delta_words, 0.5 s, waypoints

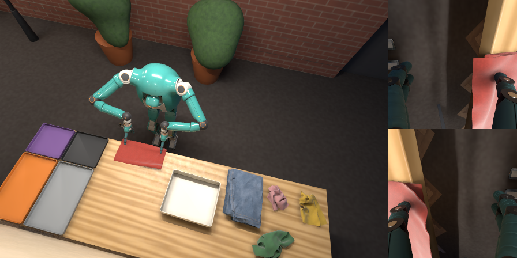R -480 1696 837, -7 94 -33, 21 34 92, 126, tips 0 -79 144, 12 75 146, -12 74 146. L -171 1696 763, -9 94 -33, -21 -34 -92, 126, tips 0 79 144, 12 -74 146, -12 -74 146. Base. Camera 2483, 5 87 48, 100 -5 0

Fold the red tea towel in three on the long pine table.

R down 4 away 7 tipaway 3 tipright 1 close 7t500524507i500500500m500500500 L right 3 down 5 away 7 tipaway 3 tipright 1 close 7t500477507i500501501m500501501 B501500500
